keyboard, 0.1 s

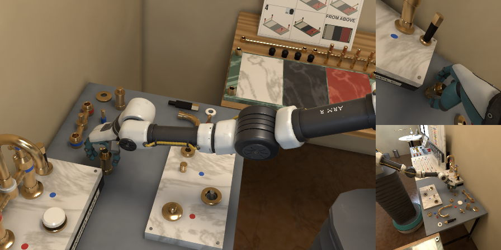R -168 882 774, 0 100 0, -94 0 35, 53, tips 15 13 124, 23 81 125, 6 81 125, -10 40 66, -21 39 59. Base. Camera 938, 6 69 73, 100 -8 0

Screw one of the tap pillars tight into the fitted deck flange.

> z2
